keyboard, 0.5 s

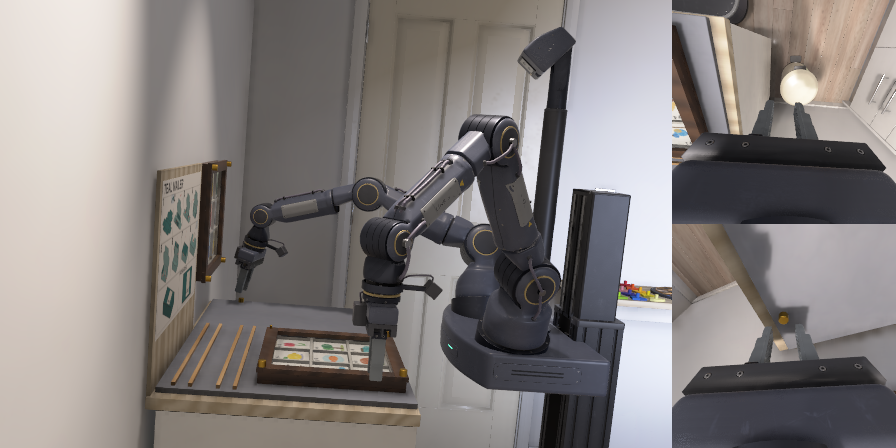R -241 435 1981, -23 97 6, -23 0 -97, 31. L 96 373 1133, 0 100 0, 3 0 -100, 28. Base. Camera 1332, 1 11 99, 100 -8 0

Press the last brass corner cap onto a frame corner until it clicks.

R> f25 s1
